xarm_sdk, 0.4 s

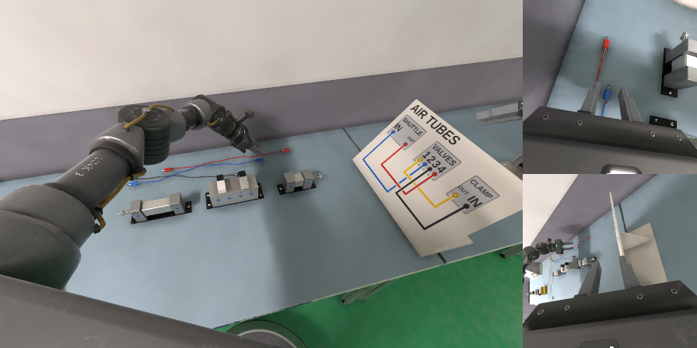R 714 -458 329, 39 62 -68, 37 -78 -50, 34. L 754 157 71, 29 -57 -77, -89 -45 0, 33. Base. Head 12 50. Camera 127 15 670, 64 13 -76, 20 -98 0
right.set_servo_cartesian([714.4, -458.2, 329.4, -143.7, -32.3, 3.8])
right.set_gripper_position(259)
left.set_servo_cartesian([753.8, 156.7, 70.6, 179.9, -39.9, -63.3])
left.set_gripper_position(256)
base.move(0.0, 0.0, 0.0)
head.move(11.5, 49.5)

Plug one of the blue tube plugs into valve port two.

right.set_servo_cartesian([713.9, -458.1, 329.8, -143.6, -32.3, 3.8])
left.set_servo_cartesian([753.5, 156.7, 60.7, 179.9, -39.9, -63.3])
base.move(0.1, 0.0, 0.0)
head.move(11.4, 49.5)
